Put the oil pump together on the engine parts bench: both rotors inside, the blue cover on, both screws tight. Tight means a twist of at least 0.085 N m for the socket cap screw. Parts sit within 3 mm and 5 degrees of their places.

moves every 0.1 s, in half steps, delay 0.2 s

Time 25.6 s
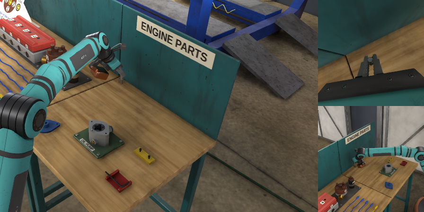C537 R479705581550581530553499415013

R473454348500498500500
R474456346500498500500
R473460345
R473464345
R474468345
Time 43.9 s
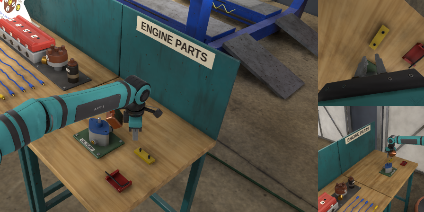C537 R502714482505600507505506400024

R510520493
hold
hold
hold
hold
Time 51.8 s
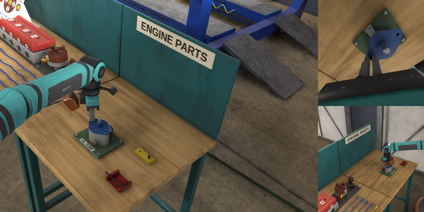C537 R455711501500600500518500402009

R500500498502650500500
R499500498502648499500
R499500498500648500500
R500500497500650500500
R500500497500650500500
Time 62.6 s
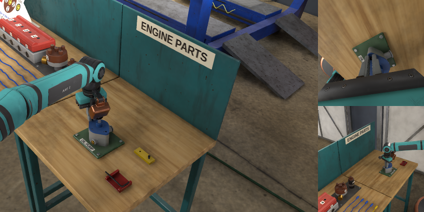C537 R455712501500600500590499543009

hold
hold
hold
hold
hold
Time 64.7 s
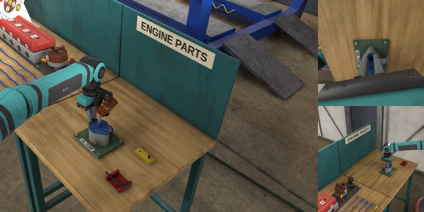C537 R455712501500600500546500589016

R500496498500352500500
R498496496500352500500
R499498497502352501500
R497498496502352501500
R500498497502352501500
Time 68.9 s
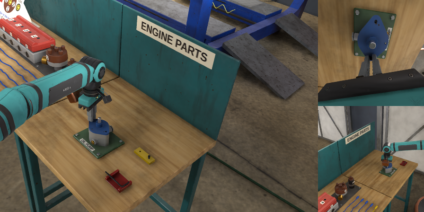C537 R455712501500600499450500413009

R498498499501648498500
R499498497501648498500
R499498498501648498500
R498498498500648498500
R500498498500648498500
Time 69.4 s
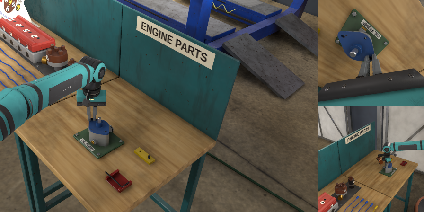C537 R455712501500600500400500493009

R499498498500648500500
R499498498500648500500
R499498498502648499500
R500498497501648498500
R499498497501648498500
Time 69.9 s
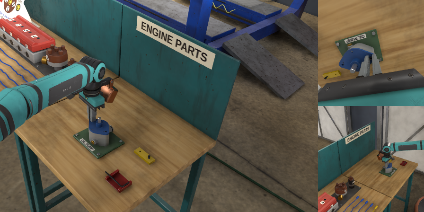C537 R455712501500600500439500579009

R499498498500648500500
R500498498500648500500
R500498498498648500500
R499498498498648501500
R499498498500650500500
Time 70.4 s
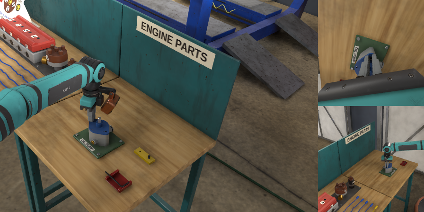C537 R455712501500600501533499595009

R500498497500650500500
R500498497500648500500
R499498497500640500500
R499498498500604500500
R498496498500562500500
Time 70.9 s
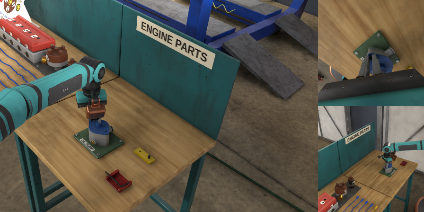C537 R455712502500600500597500524009

hold
hold
hold
hold
R499496496500500500515
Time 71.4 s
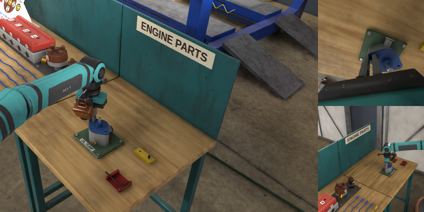C537 R455712501500600500598500479009

R499496496500500500507
hold
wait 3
R500498498500492500500
R500498498500456500500
R500498498500414500500
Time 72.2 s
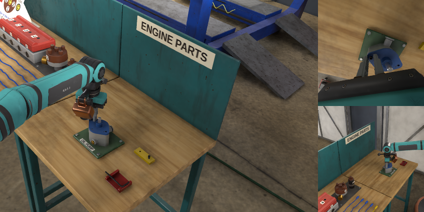C537 R455712501500600500598500479016

R498498498500380500500
R498498498500362500500
R498498498500354500500
R499498497500352500500
R499496497500352500500
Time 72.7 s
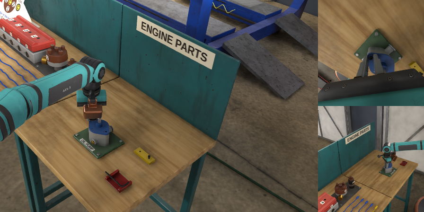C537 R455712501500600500595500531016

R500496497500352500500
R499496498500352500500
R499498498501352502500
R499498498501352502500
R500498496502352500500
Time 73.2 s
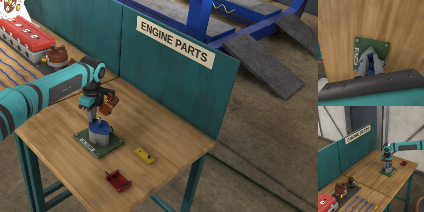C537 R455712501500600500527500596016

R498496496502352500500
R499496497502352501500
R498496499500352500500
R498498499500352500500
R499498498500352500500
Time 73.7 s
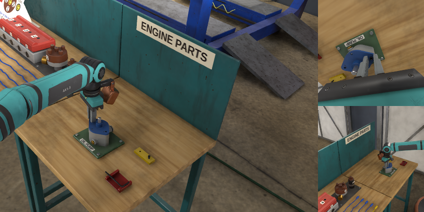C537 R455712501500600500435500576016

R498498496501352502500
R499496496501352502500
R500496496500352502500
R500496498500352500500
R499498497500352500500
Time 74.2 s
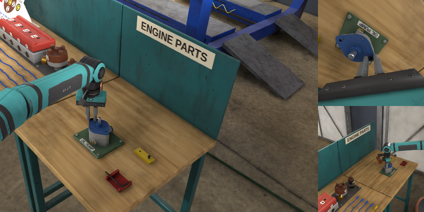C537 R455712501500600500401500488016

R498498499500350500500
R498498499500350500500
R499498498501352502500
R499498498501352502500
R499496496500352500500
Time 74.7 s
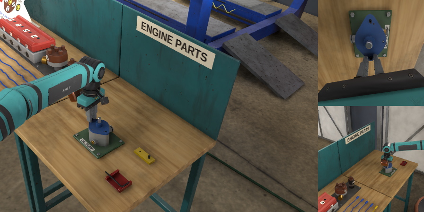C537 R455712501500600500456500410016

R500496498500352500500
R500496498500352500500
R499498497500358500500
R499498497500396500500
R498498496500438500500
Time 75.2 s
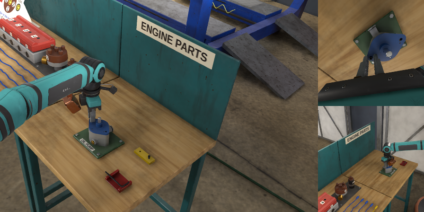C537 R455712501500600500551500414016

hold
hold
R499496498
hold
R499496498500500500484
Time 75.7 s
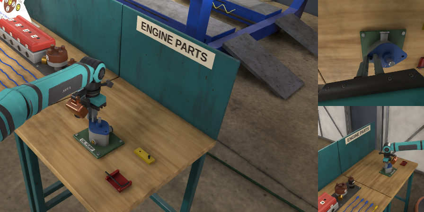C537 R455712501500600500584500445016

hold
hold
hold
R499498498500508500500
R499498498500544500500
R499498498500586500500
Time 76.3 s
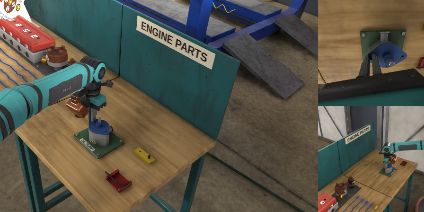C537 R455712501500600500584500446009

R499498498500622500500
R499498499501638499500
R500498497501646498500
R499498497501648498500
R499498498500648500500
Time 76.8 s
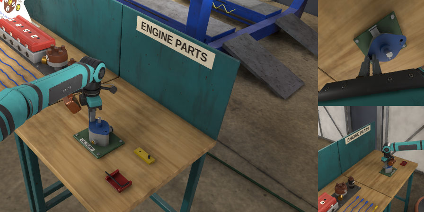C537 R455712501500600500536500407009

R498498498500648500500
R500498498500648500500
R499498498500648500500
R499498498502648499500
R499498498502648499500
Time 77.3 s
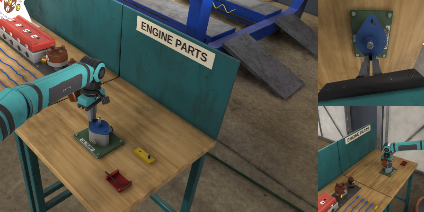C537 R455712501500600500442500418009

R500498497501648498500
R499498497501648498500
R499498498501648498500
R498498498500648498500
R500498498500648498500
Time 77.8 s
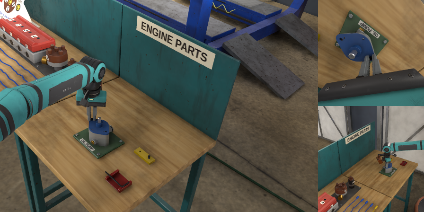C537 R455712501500600500400500503009

R499498498500648500500
R499498498500648500500
R499498498500650500500
R500498497500650500500
R499498497500648500500
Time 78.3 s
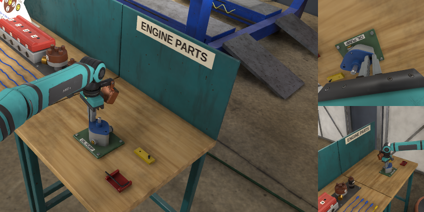C537 R455712501500600500447500585009

R499498498500648498500
R498498498500648498500
R500498498500648498500
R499498498500648500500
R499498498500648500500
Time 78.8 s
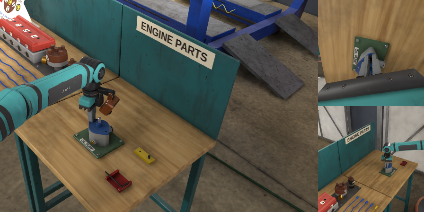C537 R455712501500600501542499591009

R499498499500648500500
R500498497500648500500
R499498497500642500500
R499498498500606500500
hold
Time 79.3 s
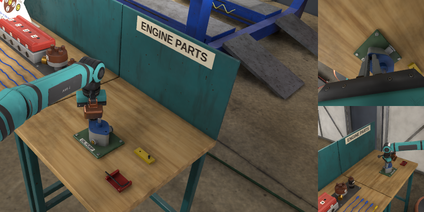C537 R455712501501600500599499515009

hold
hold
hold
hold
R500498498500500502515
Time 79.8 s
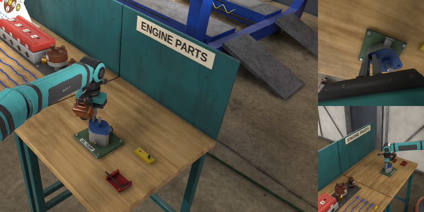C537 R455712501501600500598499479009

R500498498500500502507
hold
hold
R497496497502494500500
R497496497502458500500
R499496496500418500500
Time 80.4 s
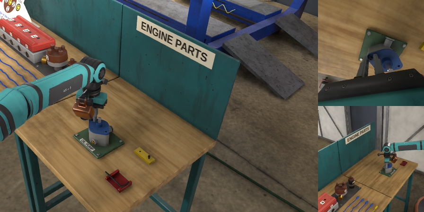C537 R455712502500600500598500479016

R500498498500384500500
R500498498500366500500
R498498498500360500500
R499496498500358500500
R499496497500358500500
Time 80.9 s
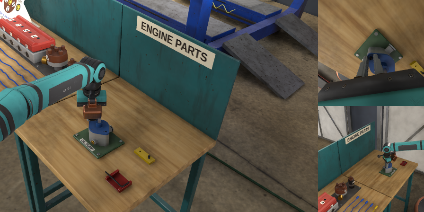C537 R455712501500600500596500528016

R498498499500358500500
R499498498503358500500
R499498498503358501500
R499496496502358499500
R499496496500358500500
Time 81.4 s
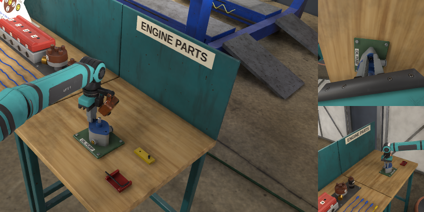C537 R455712502500600499533501594016

R498496498500358500500
R499498498500358500500
R499498497502358501500
R500498497502358501500
R500496497501358501500
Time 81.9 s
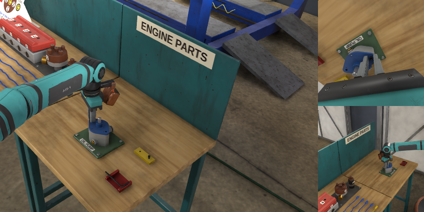C537 R455712502500600500443500582016

R499496498500364500500
R499496498500400500500
R500498498500440500500
hold
hold
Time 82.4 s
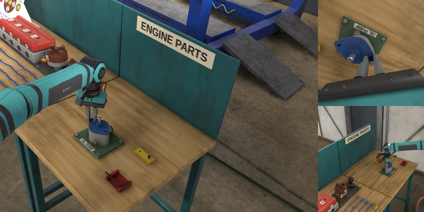C537 R455712501500600500400500506016

hold
hold
R498496498500500500484
hold
hold
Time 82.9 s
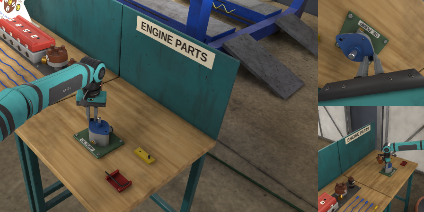C537 R455712502500600500400500495016

hold
R498496498502508500500
R498496498502542500500
R498496498500584500500
R500496496500616500500
R500496496500634500500
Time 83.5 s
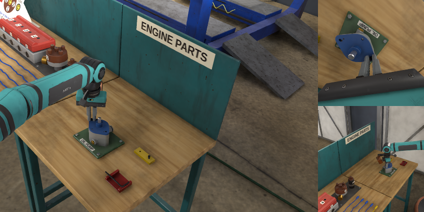C537 R455712502500600500400500500009

R499496496499640498500
R498496496499642498500
R498496497499642498500
R499496499500642500500
R499496497500642500500
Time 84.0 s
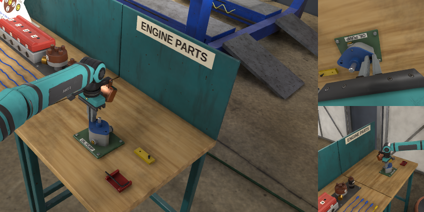C537 R455712501500600500433500574009

R499496497500642500500
R498496498500642500500
R498496498500642500500
R500496498500642500500
R499496498500642500500
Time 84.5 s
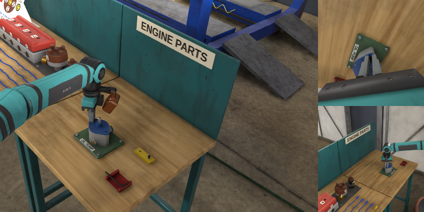C537 R455712501500600500521500598009

R499496498500642500500
R500498497500644500500
R500498497500644500500
R499498497500636500500
R498498498500600500500
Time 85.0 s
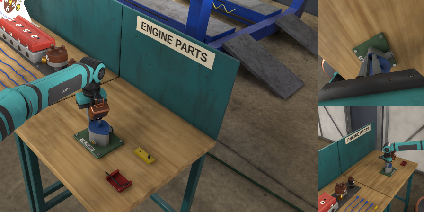C537 R455712502500600501591499541010

hold
R500498498500526502500
hold
hold
hold
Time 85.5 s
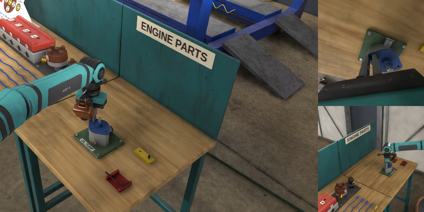C537 R455712501500600500598500480009

R500498498500500500515
hold
hold
R497496497
hold
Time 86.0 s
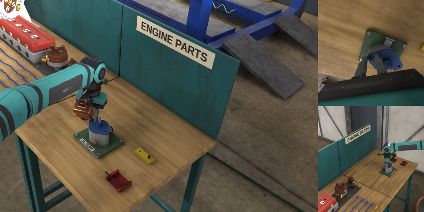C537 R455712502500600500598500478024

hold
hold
R500486498
R500472498500498498500
R505444495503488497500
R513424493507472494500
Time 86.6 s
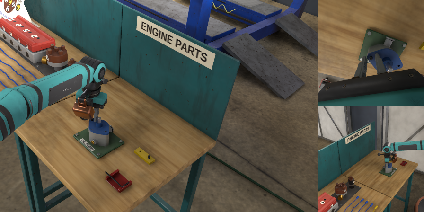C537 R455712501500600500598500479024

R528414488518442488500
R544416485525416480500
R560430476529396471500
R573444470527386463500
R585462463519384457500
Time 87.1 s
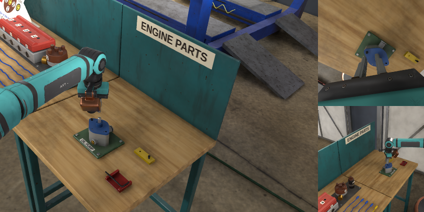C537 R459698500505599510599494509024

R598476456512382451500
R609492450500382451500
R615508440488382452500
R618524435477382459500
R618536432466382467500
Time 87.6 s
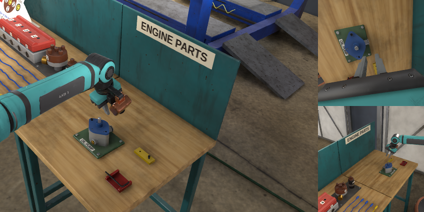C537 R477693493516595528560468573024

R614548432458382479500
R609556432454382489500
R602566435452384499500
R594570436455388508500
R582576442462404513500
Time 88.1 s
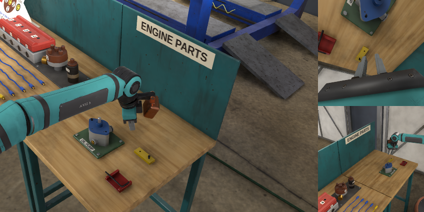C537 R499701481514597518484484597024

R570578451472424515500
R551574463482450511500
R536566474490472507500
R521550484
R511536491
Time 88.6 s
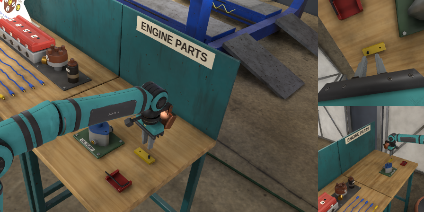C537 R513715472501600501435500576024

R505520494
hold
hold
hold
R499498499
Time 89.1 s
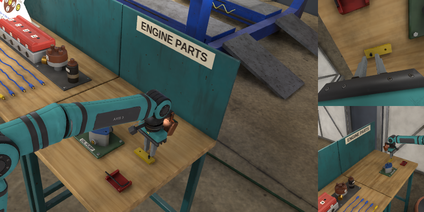C537 R515721470500600500432500574024

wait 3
R499502499
R499510499
R500520497
R500526497
R500526497
R499520499
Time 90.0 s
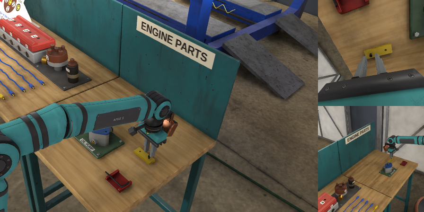C537 R515723470500600500432500574024

hold
hold
hold
R500498497500500500476
hold
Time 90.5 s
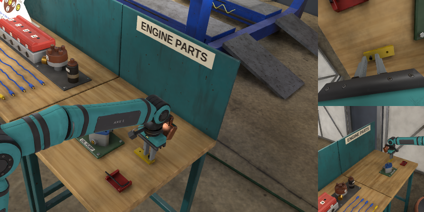C537 R515727470500600500432500574024

hold
hold
R499498499
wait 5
R499500499
hold
hold
R499492499
R499482499
R499466499
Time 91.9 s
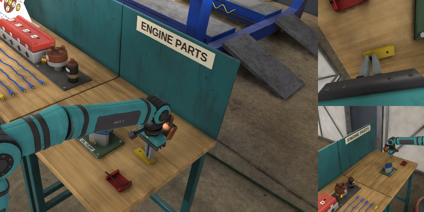C537 R515727470500600499432501574009

R499450499
R499450499
R500456497
R498472496
hold
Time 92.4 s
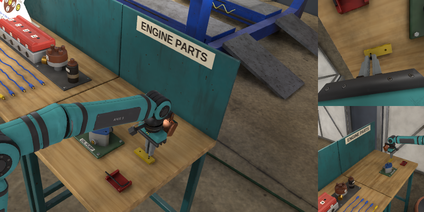C537 R515722471500600500432500574009

hold
hold
R499496499
hold
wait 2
R497494500503490497500
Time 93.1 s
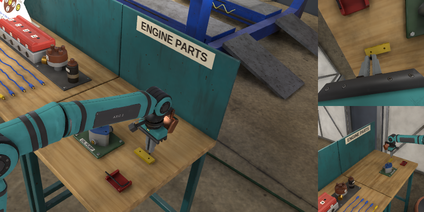C537 R515718471500600499432500574009

R494490500505476494500
R490486505511454488500
R483482509513430482500
R477478513516408473500
R469474515514390465500
R461470520512380459500
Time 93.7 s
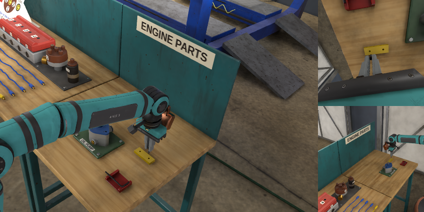C537 R514717471504600504419501559009

R453470522507376457500
R446470523499374457500
R441468524494372458500
R436470524487372462500
R432470523479372466500
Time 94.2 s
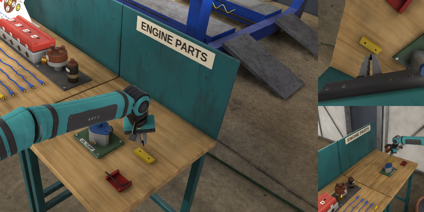C537 R507712475520596520404523488009

R429472523472372472500
R427474521468372477500
R425476519463372484500
R426478516460372490500
R427482515458372495500
